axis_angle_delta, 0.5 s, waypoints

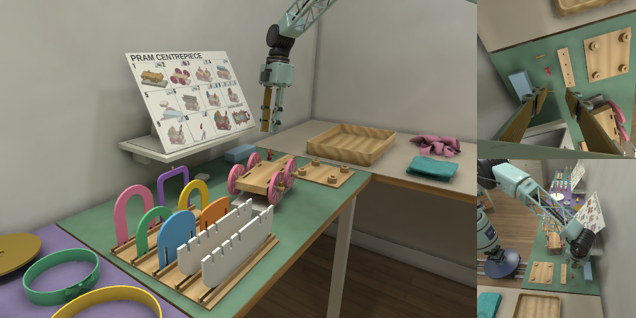R 951 -329 153, -3 21 -98, -92 39 11, 52. Base. Camera 302 731 462, 57 -75 -34, -80 -61 0

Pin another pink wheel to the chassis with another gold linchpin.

position: 2.8 -10.0 -8.7; rotation: 0.31 -0.26 0.92 28.5
base: 0.0 0.0 0.0
